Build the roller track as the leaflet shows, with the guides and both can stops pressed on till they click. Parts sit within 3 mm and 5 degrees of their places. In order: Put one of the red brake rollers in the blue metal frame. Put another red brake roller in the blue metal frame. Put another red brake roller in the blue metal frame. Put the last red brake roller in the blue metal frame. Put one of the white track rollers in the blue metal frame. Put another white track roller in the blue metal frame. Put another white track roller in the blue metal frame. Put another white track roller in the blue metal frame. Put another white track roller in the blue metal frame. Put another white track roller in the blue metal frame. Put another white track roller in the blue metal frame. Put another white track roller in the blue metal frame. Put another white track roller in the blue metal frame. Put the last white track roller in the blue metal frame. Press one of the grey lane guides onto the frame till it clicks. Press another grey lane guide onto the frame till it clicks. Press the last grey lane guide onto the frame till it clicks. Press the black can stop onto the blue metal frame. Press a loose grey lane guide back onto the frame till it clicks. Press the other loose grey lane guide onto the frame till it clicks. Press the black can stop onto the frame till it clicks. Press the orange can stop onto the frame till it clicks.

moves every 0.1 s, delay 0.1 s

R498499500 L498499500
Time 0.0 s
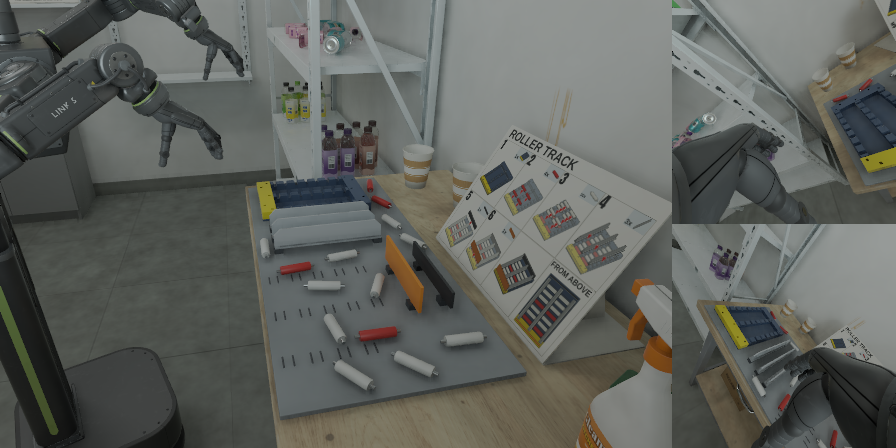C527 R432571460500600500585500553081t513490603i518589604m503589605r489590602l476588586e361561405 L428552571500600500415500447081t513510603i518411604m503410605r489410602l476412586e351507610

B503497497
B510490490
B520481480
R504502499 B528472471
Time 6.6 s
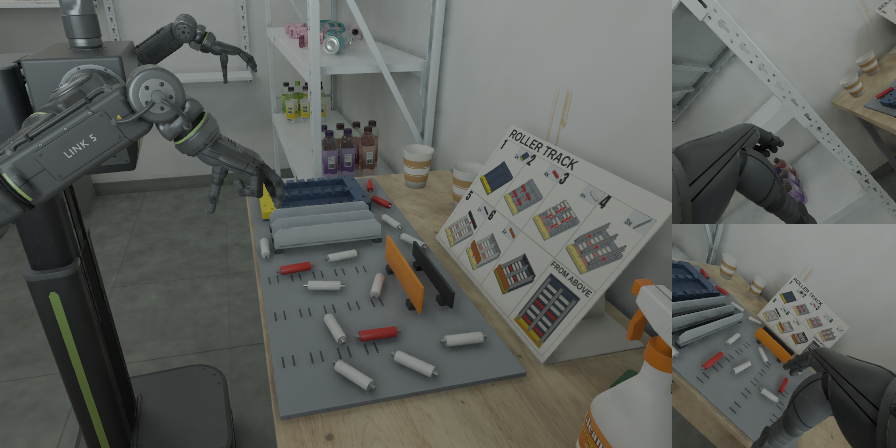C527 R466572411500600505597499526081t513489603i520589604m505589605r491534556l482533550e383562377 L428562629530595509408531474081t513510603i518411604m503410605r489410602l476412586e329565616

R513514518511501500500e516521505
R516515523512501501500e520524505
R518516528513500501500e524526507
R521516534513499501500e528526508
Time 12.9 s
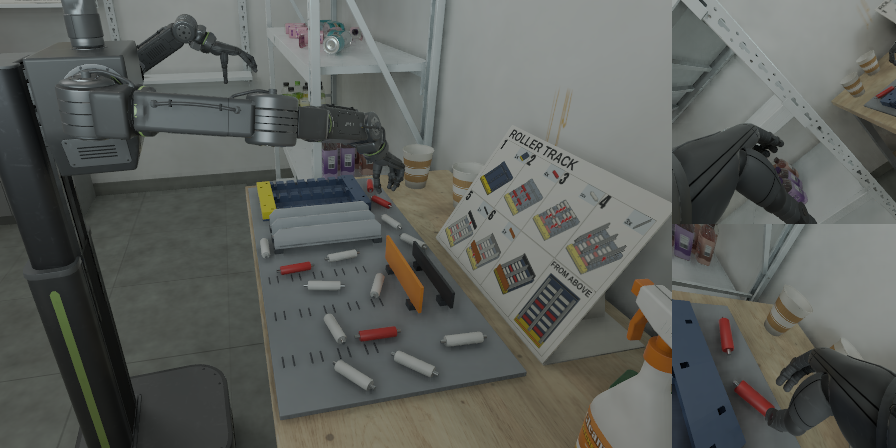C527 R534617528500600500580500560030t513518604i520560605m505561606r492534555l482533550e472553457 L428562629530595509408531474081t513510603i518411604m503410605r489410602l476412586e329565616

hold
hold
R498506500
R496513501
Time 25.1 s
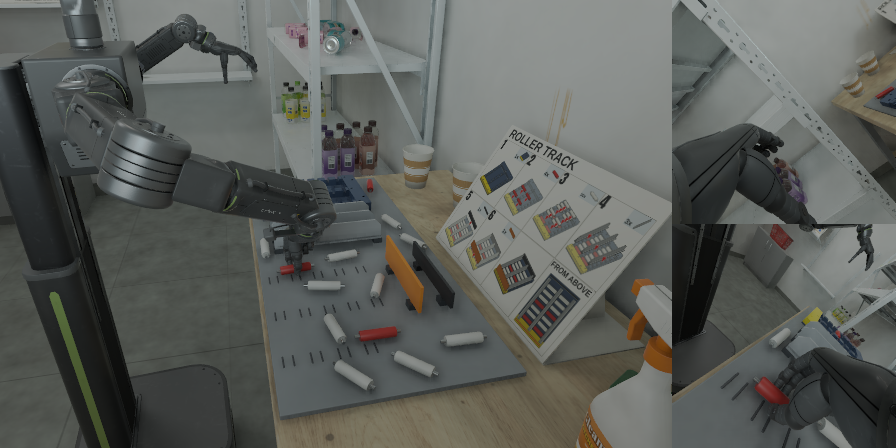C527 R481626451499600500469500595015t513524605i520552606m506552606r492534555l482533550e440548388 L428562629530595509408531474081t513510603i518411604m503410605r489410602l476412586e329565616

Rt500508498i499498499m499495498r500500499
R500495500t501513496i499497498m500494498r500500497l501500498
R500485500t501513496i499495498m500494498
R498472509499505500500
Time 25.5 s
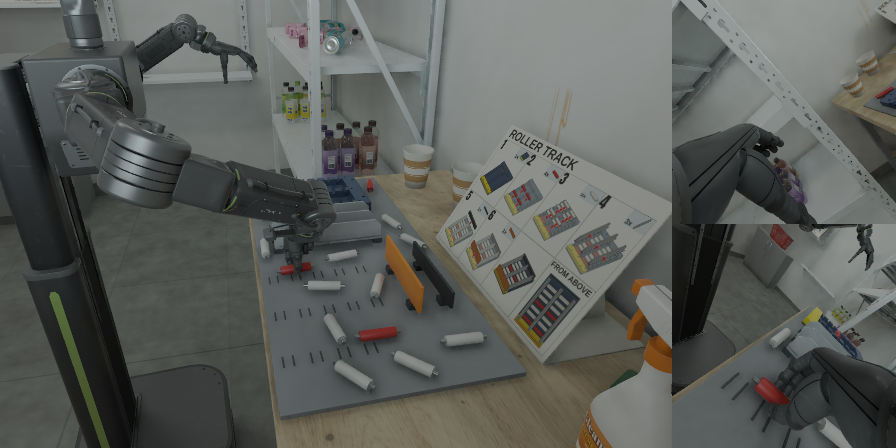C527 R481625451499600500469500595014t513526604i520552605m505551605r492534553l482533549e440548388 L428562629530595509408531474081t513510603i518411604m503410605r489410602l476412586e329565616

R495461523497512500500t501511497m499493497r500500498l500500498e496487497 Le499500500
R491458542494522501500r500500498
R488461558492531502500r500500498l500500498
R486468570491537504500r500500498l501501498
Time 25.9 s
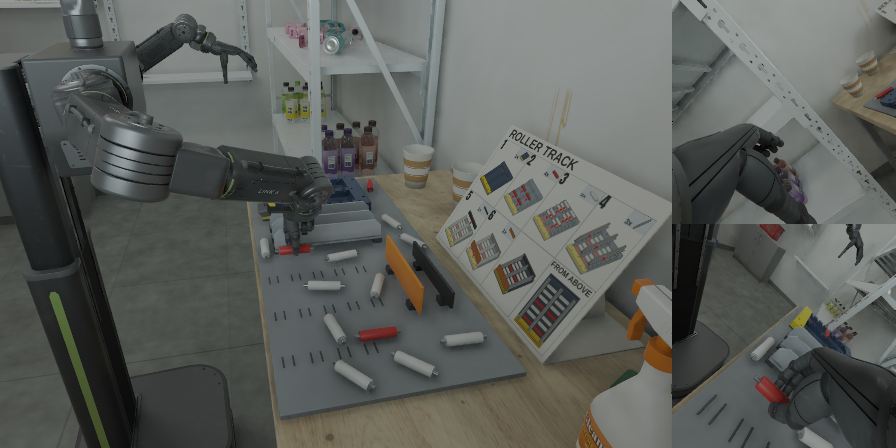C527 R480616456499600497480503598013t513526604i520552605m505551605r492533551l482533547e439545387 L428562629530595509408531474081t513510603i518411604m503410605r489410602l476412586e329565616

R484474576491540505500e540471539
R484480578491541506500r500501498l500501498
R484485579492542507500
R484490579493542507500
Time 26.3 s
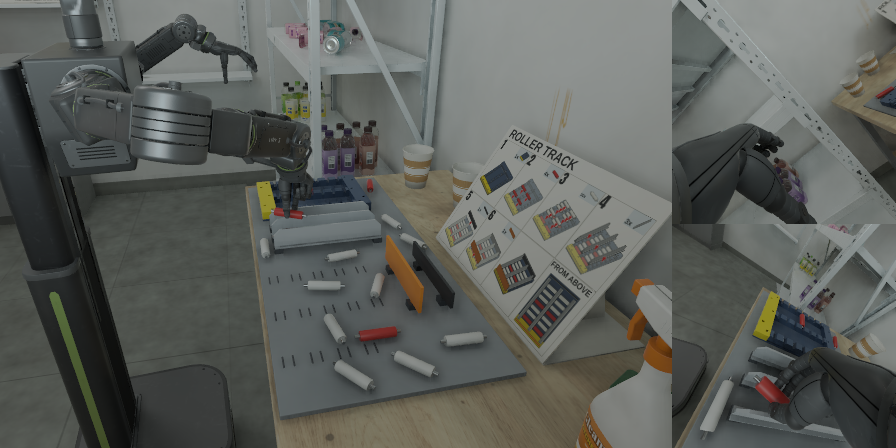C527 R475606482489598486526517595013t513526604i520552605m505551605r492534549l482534544e454534403 L428562629530595509408531474081t513510603i518411604m503410605r489410602l476412586e329565616

R484494580494542508500e543478583
R484497580495542509500t500511497r499501499l500501499e536485589
R484501581496542510500e528491592
R483505581497542511500e520500592
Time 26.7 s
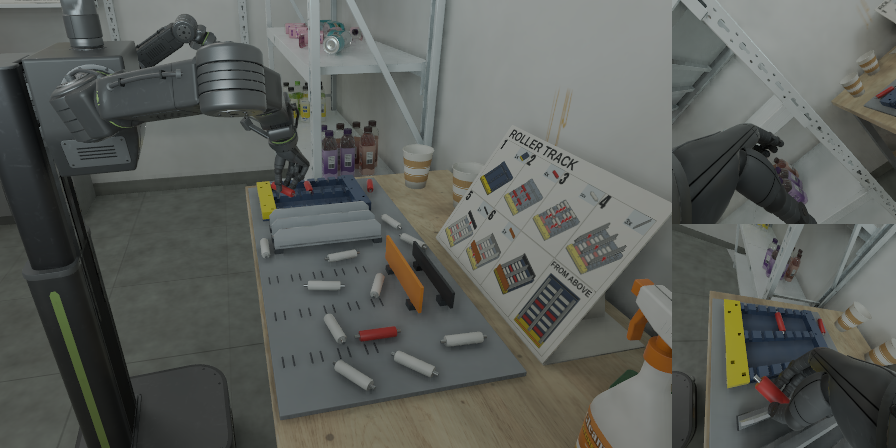C527 R470604508473595487563528572013t513526604i520552605m505551605r492535548l482535543e467527430 L428562629530595509408531474081t513510603i518411604m503410605r489410602l476412586e329565616

R482509583499542511500e513509591
R482516578500538510500e506516585
R483524570501531507500e500522577
R486529552501521505500
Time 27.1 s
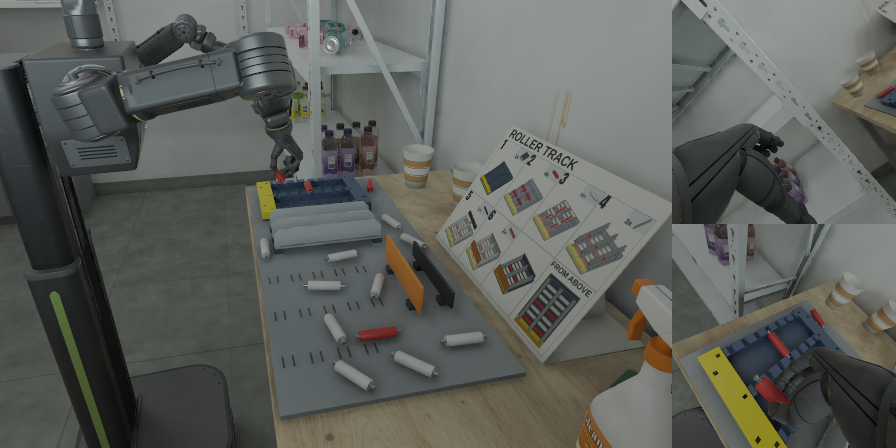C527 R465607535458591500584539538013t513526604i520552605m505551605r491535547l482535543e470531458 L428562629530595509408531474081t513510603i518411604m503410605r489410602l476412586e329565616

R491530531
R495524513
R498515503
hold
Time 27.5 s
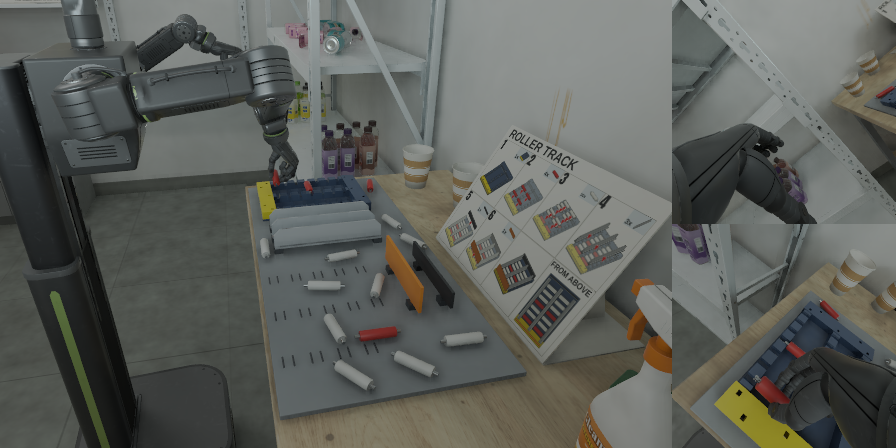C527 R462615545456589506587541527013t513526604i520552605m505551605r491535547l482535543e470536466 L428562629530595508408531474081t513510603i518411604m503410605r489410602l476412586e329565616

hold
hold
hold
hold
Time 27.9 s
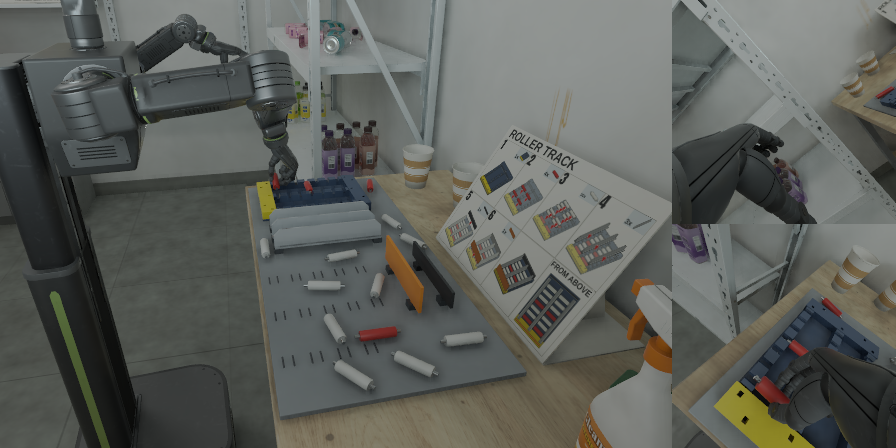C527 R462617546456589507587541526013t513526604i520552605m505551605r491535547l482535543e470537467 L428562629530595509408531474081t513510603i518411604m503410605r489410602l476412586e329565616

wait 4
R499499498
hold
hold
hold
R500503499500499500500
R500507499500498499500
R500509499
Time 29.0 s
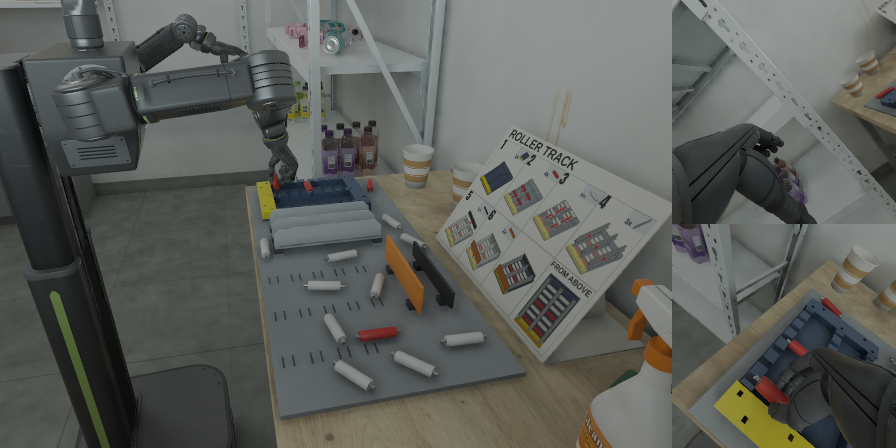C527 R462617545456589506587541527013t513526604i520552605m505551605r491535547l482535543e470538467 L428562629530595509408531474081t513510603i518411604m503410605r489410602l476412586e329565616

R499509498
R499507497498499500500
R500505496496500499500
R500504497491500498500t499511497m500493497r500501500
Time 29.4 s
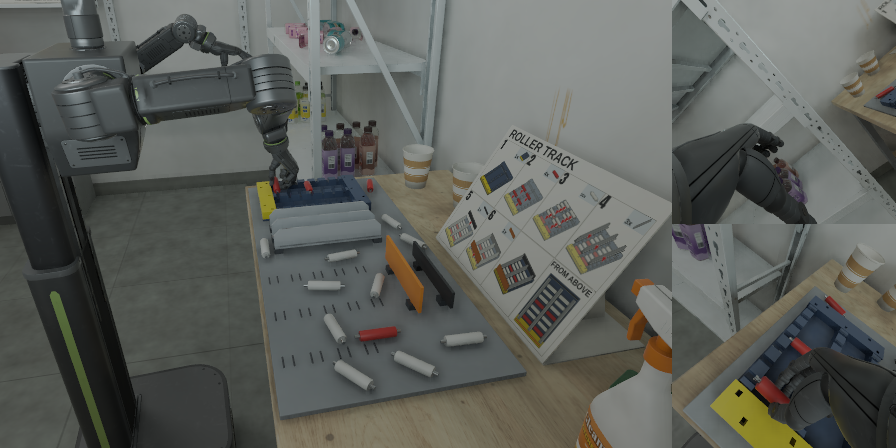C527 R462620545456590505587541528013t513526604i520552605m505551605r491535547l482535543e470539468 L428562629530595509408531474081t513510603i518411604m503410605r489410602l476412586e329565616

R499504499488500497500
R498503500488500497500
R498502501490500498500
hold
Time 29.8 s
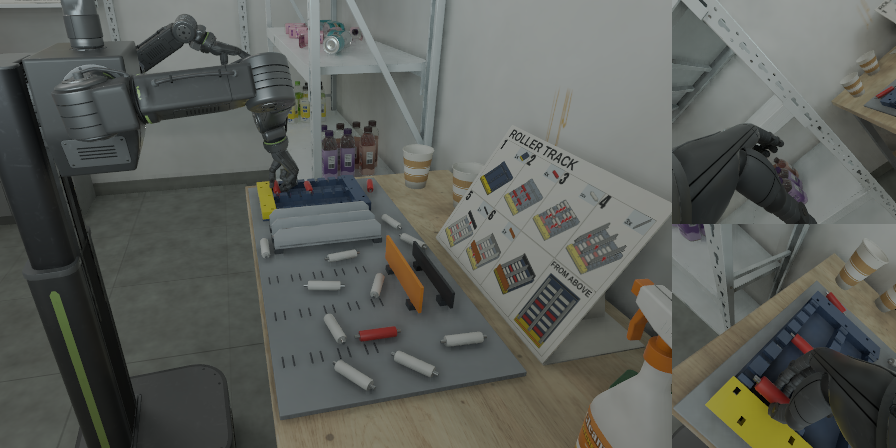C527 R462622545458591495588542523013t512525604i520552605m505551605r492536547l482535543e469539473 L428562629530595508408531474081t513510603i518411604m503410605r489410602l476412586e329565616

R499500499497500499500
hold
hold
hold
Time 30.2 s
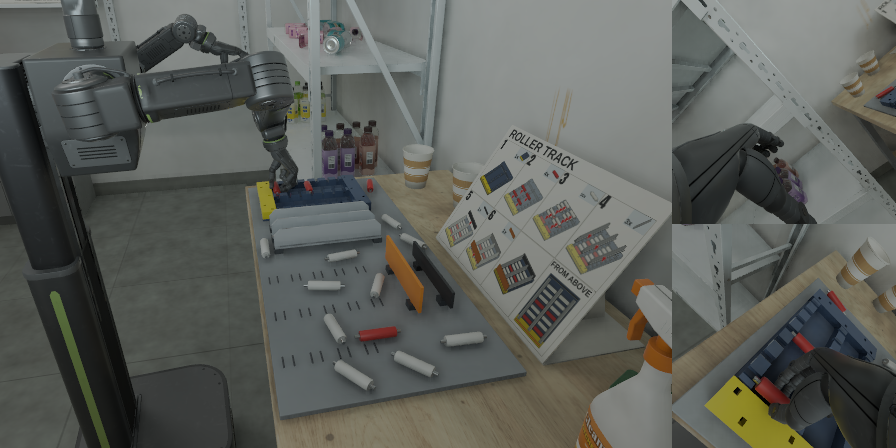C527 R462622545459591490588542521013t512525604i520552605m505551605r492536547l482535543e468539476 L428562629530595509408531474081t513510603i518411604m503410605r489410602l476412586e329565616

Rt500506499i500498500m500497499
R500498499t501500500i500499500m500499500
Rt500499500i500501500m500501500
Rt500499500i500502500m500502500
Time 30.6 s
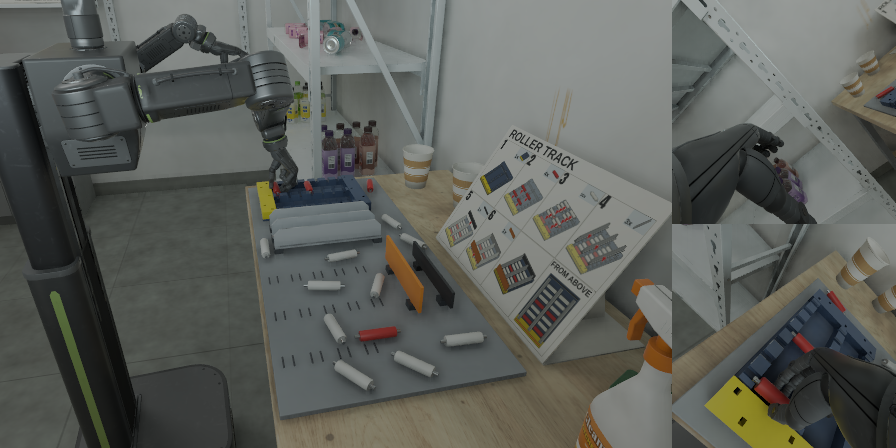C527 R462622545459591490588542521015t512524605i520552605m505552606r492536547l482535543e468539476 L428562629530595508408531474081t513510603i518411604m503410605r489410602l476412586e329565616

Rt500498500i500503500m500502500
Rt500498500i500503500m500503500
Rt500493500i500508500m500509500r500500501l500500502
R499498498r500498505l500499502
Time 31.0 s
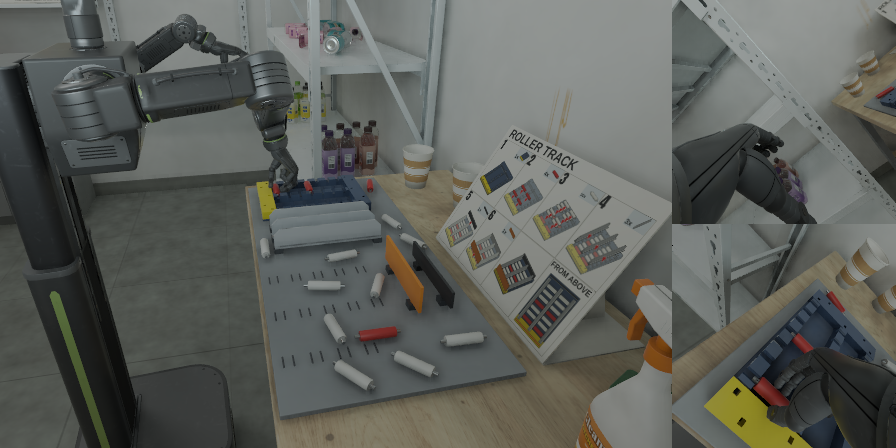C527 R462622545459591490588542521021t512522605i520556605m505555606r492536547l482535543e468539476 L428562629530595508408531474081t513510603i518411604m503410605r489410602l476412586e329565616

R500490498r500499504l500498505e499492501
R503481496500501500500l500499503
R515473486500505499500i500501500r500500502
R529469473500510498500l500500501
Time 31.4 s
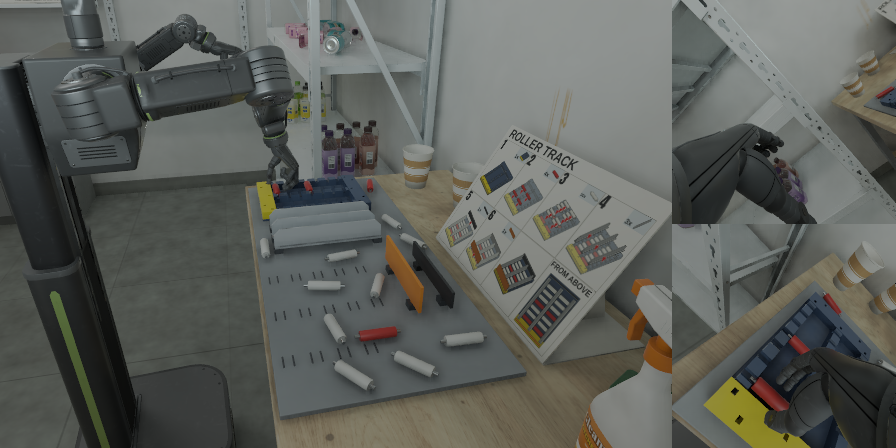C527 R463617544460591491589541520033t512516605i520562605m505562606r492535552l482533547e468535474 L428562629530595508408531474081t513510603i518411604m503410605r489410602l476412586e329565616

R544469459500516497500r500500502
R554473448501520497500r500500502l500500501e506480451
R559479440500522496500l501500501
R561483435500523496500l501500501
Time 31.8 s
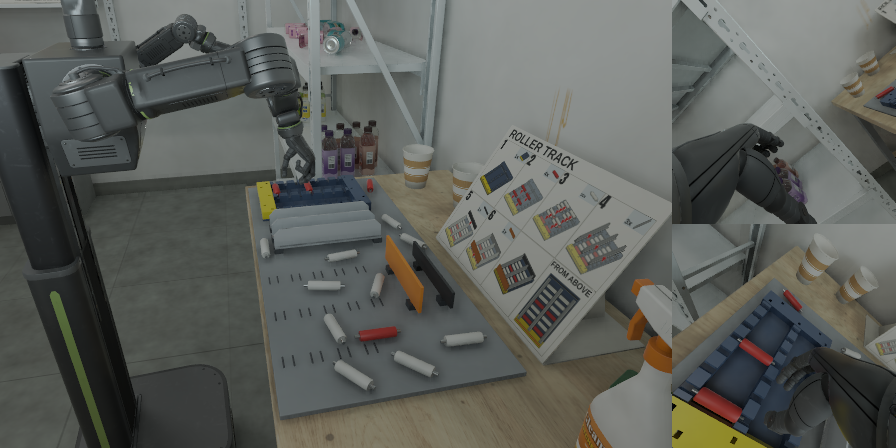C527 R477609532461592498592539505034t512516605i520562605m505562606r492534554l481533548e470530463 L428562629530595508408531474081t513510603i518411604m503410605r489410602l476412586e329565616

R558487431499524496500r500499501l500500501
R555489428499525496500l500500501e497493449
R550491425498525495500e494494451
R547493423498525495500e492495453
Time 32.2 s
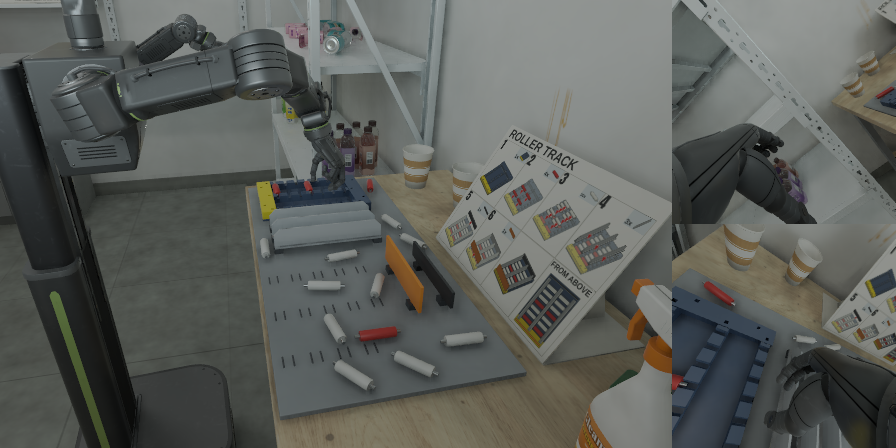C527 R498605508467594509591534476034t512516605i520562605m505562606r492534555l482533549e469527442 L428562629530595508408531474081t513510603i518411604m503410605r489410602l476412586e329565616

R542495420498525495500e491499455
R539497417498525496500e489501455
R534498415497526496500e487503456
R529499414497526496500e485504457
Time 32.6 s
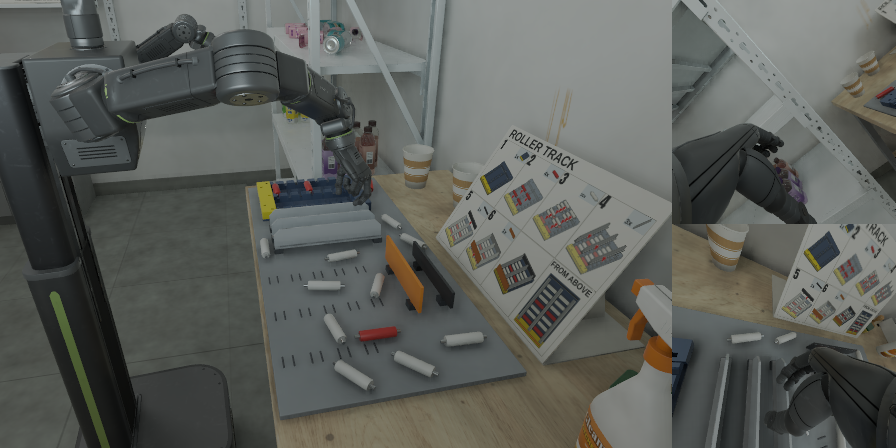C527 R511603482475596515582530451034t512516605i520562605m505562606r492533555l482533550e466526426 L428562629530595508408531474081t513510603i518411604m503410605r489410602l476412586e329565616

R524500413496525496500e483504459
R520501412496525496500e482505461
R515503410496524496500e481506462
R510505409496524497500e480509463
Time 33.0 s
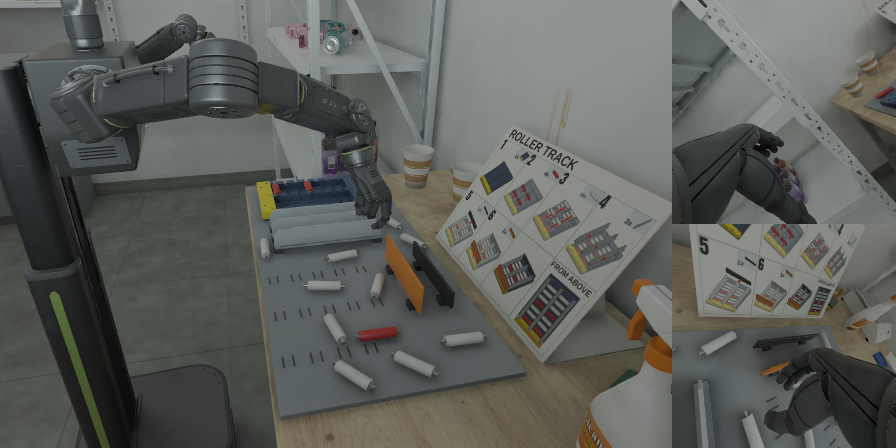C527 R519604454483597518566525429034t512516605i520562605m505562606r492533555l482533550e460528413 L428562629530595508408531474081t513510603i518411604m503410605r489410602l476412586e329565616

R506507409496523497500e478510464
R502510409496522498500e477512466
R498512410496520498500e476515467
R494515412496519498500e475520468
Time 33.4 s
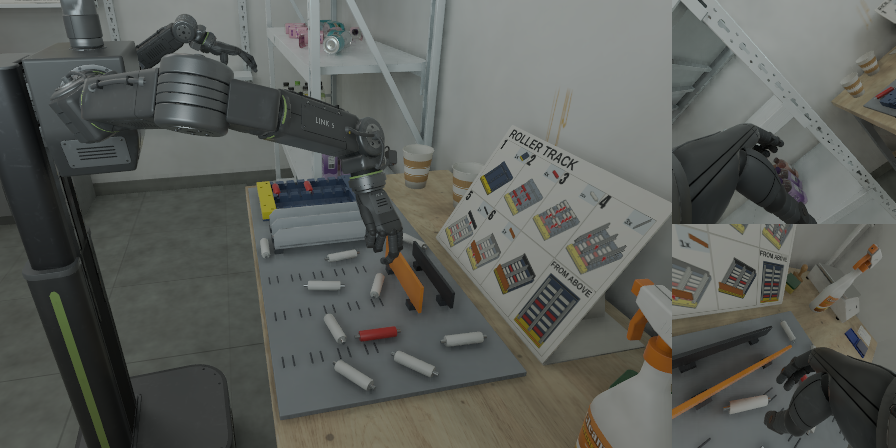C527 R521606425490598518547521414034t512516605i520562605m505562606r492533555l482533550e452532401 L428562629530595508408531474081t513510603i518411604m503410605r489410602l476412586e329565616

R491519420496515498500e477522472
R491522433497511499500e481523478
R492523454498507499500e490520487
R495521473
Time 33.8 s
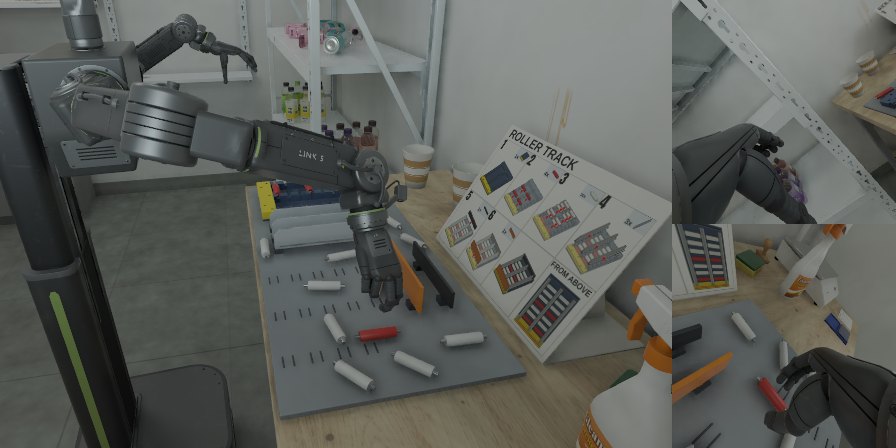C527 R518613402494598517534518408034t512516605i520562605m505562606r492533555l482533550e445539393 L428562629530595509408531474081t513510603i518411604m503410605r489410602l476412586e329565616

R497514488
hold
R499502499
hold
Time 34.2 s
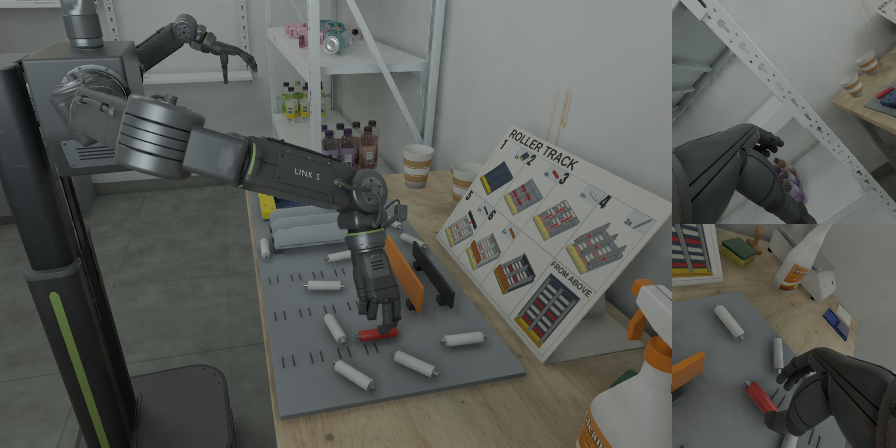C527 R518617399495599516533517407034t512516605i520562605m505562606r492533555l482533550e445541392 L428562629530595509408531474081t513510603i518411604m503410605r489410602l476412586e329565616

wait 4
R499499501
hold
hold
hold
R499507501t500501500m500499500
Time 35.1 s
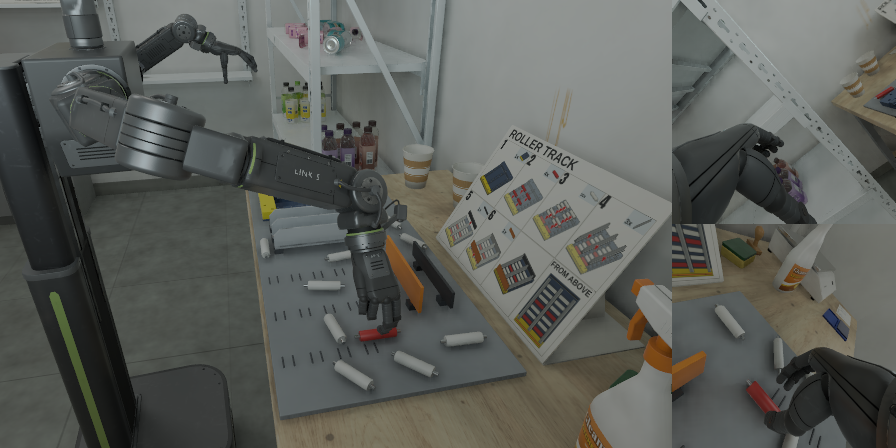C527 R518617400495599516533517407034t512516605i520562605m505562606r492533555l482533550e445541392 L428562629530595509408531474081t513510603i518411604m503410605r489410602l476412586e329565616

R499514501t501506499i500497500m500497499e503508502
R499520501t500501500i500498500m500499500e506511504
R499521501i500499500
R499518501
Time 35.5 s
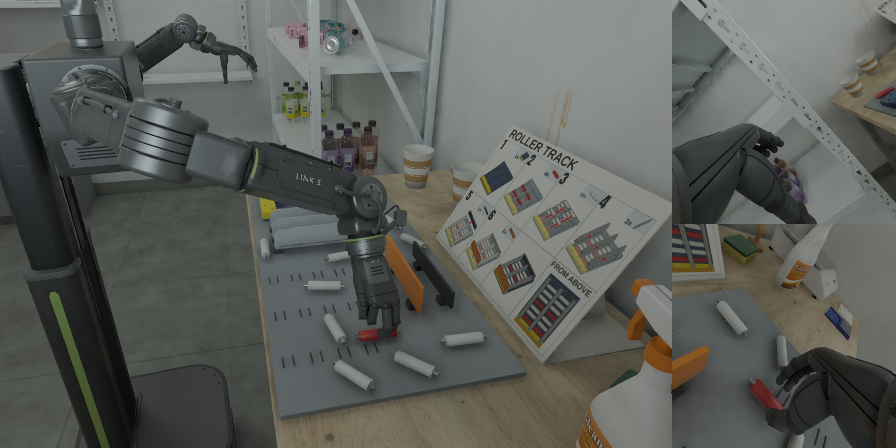C527 R518621400495599516533517407029t513519604i520560605m505561605r492533555l482533550e446543393 L428562629530595509408531474081t513510603i518411604m503410605r489410602l476412586e329565616

R499513500
hold
R499503500
hold
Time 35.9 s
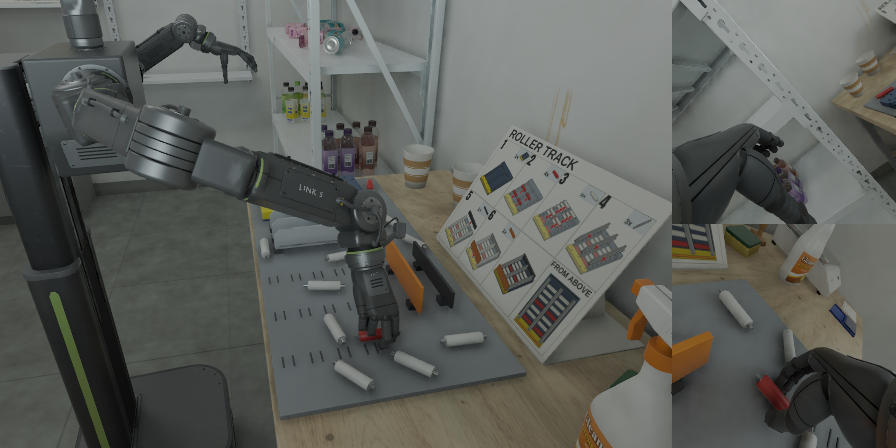C527 R518626400495599516533517407031t512518605i520561605m505561606r492533555l482533550e447545394 L428562629530595509408531474081t513510603i518411604m503410605r489410602l476412586e329565616

R499500500
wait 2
R499501500t500505500i500495500m500494500
hold
Rt500505500i500494500m500494500
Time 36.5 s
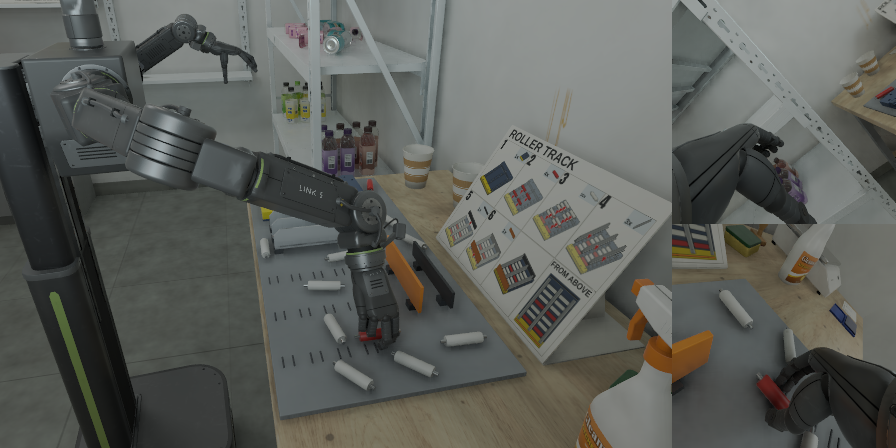C527 R518626400495599516533517407024t512521605i520559606m505557606r492533555l482533550e447545394 L428562629530595509408531474081t513510603i518411604m503410605r489410602l476412586e329565616

Rt500505500i500494500m500494500
Rt500504500i500494500m500494500
Rt500505500i500493500m500494500
Rt500500499i500498499m500493499
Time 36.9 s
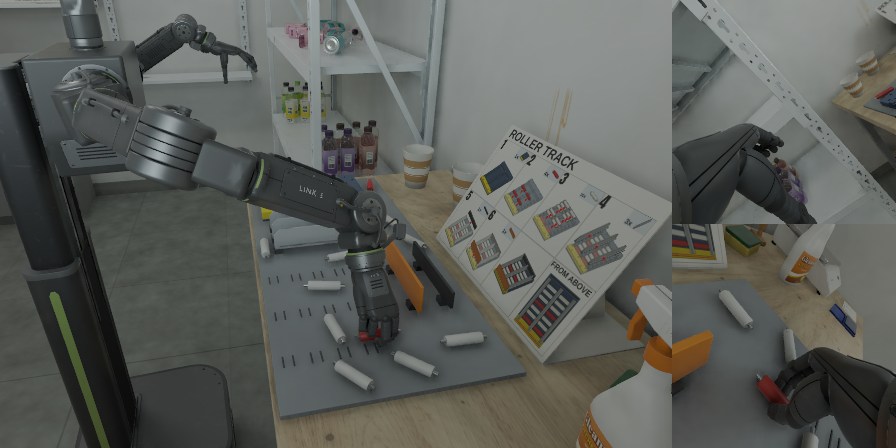C527 R518626400495599516533516407016t513525605i520554606m506552606r492533555l482533550e447545394 L428562629530595509408531474081t513510603i518411604m503410605r489410602l476412586e329565616

Rt500504499i499496499m500497499
Rt501510497i499495498m499497497r500501498l500500499
Rt502516495i499494498m499496497r500500497l501500498
R499495500t501515496
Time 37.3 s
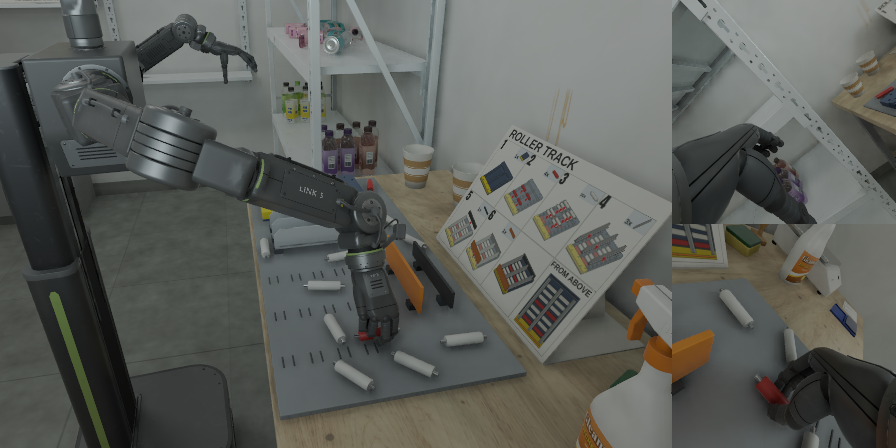C527 R518626400495599516533517407014t513525604i520552605m505551605r492534554l482533549e447545394 L428562629530595509408531474081t513510603i518411604m503410605r489410602l476412586e329565616

R499486500t501513496m500495498r500500498l501500498
R501473506500498500500m500494498r500500498l500500498
R505461516500494500500t502510497m500495498r500500498
R511457534499488499500t501508498i499495499r500500498l500500498
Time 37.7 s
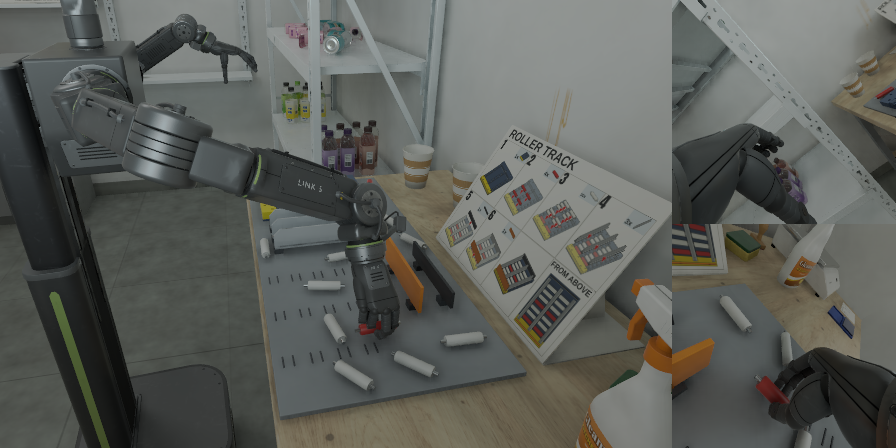C527 R519619402494599516535517408014t512526604i520552605m506551605r492534551l482533546e446543393 L428562629530595509408531474081t513510603i518411604m503410605r489410602l476412586e329565616

R517462554498482498500t501510498r500500498
R520469570498477497500t501511497i499494498m499494498r500500498l500501498
R520475579499474496500t501509498i499496499m499496499r500501498
R516481584499472496500e524489529
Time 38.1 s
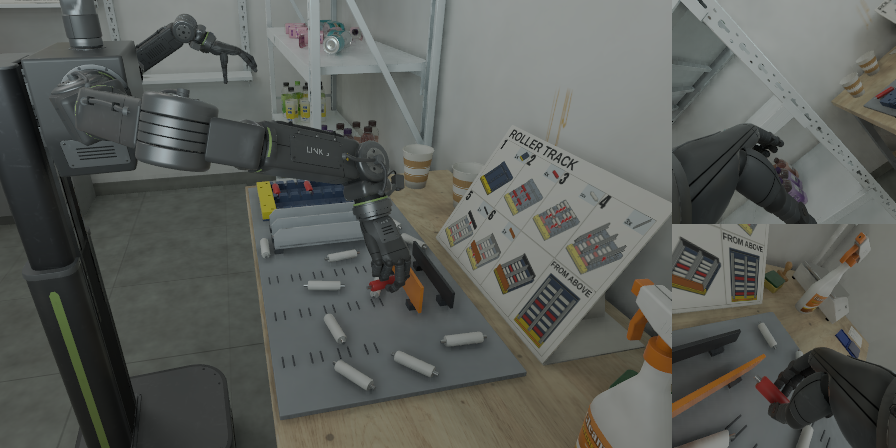C527 R524609418494599513552514416014t512525605i520552606m505551605r492534549l482534544e449540396 L428562629530595509408531474081t513510603i518411604m503410605r489410602l476412586e329565616

R511485587500470495500m500496498l500501499e523489530
R505488588500470495500t502510497i500494498m500495497r500501499e522491531
R499491588501469495500t502511497m500494498e520494530
R493493588501469495500t502513496i499493498m500494498e518494530
